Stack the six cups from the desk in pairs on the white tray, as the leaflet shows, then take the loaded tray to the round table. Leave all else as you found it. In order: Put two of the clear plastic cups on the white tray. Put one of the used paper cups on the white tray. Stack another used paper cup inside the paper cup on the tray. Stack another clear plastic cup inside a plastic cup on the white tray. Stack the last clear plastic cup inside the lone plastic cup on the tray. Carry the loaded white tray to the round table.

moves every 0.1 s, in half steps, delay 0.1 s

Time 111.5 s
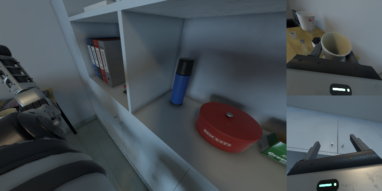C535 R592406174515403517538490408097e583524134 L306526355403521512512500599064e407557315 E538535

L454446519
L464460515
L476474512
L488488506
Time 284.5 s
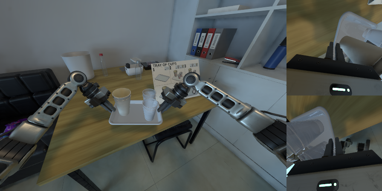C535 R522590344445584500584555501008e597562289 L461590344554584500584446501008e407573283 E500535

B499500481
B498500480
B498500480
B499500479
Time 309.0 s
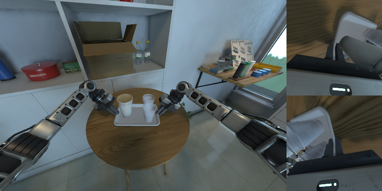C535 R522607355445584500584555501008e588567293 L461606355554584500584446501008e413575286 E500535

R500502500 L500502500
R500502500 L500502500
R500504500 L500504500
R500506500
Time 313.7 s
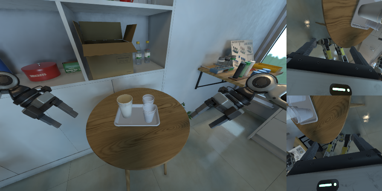C535 R564582320445584500584555501110e626551257 L420582320554584501584446501110e377555251 E500535

hold
hold
hold
hold
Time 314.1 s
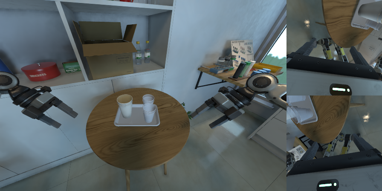C535 R564582320445584500584555501110e625551257 L420582320554584500584446501110e377556251 E500535

hold
hold
hold
hold
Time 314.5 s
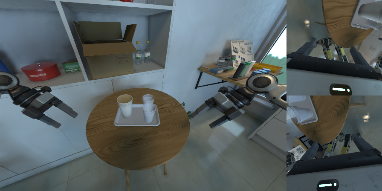C535 R564582320445584500584555501110e625551257 L420582320554584500584446501110e377556251 E500535

done
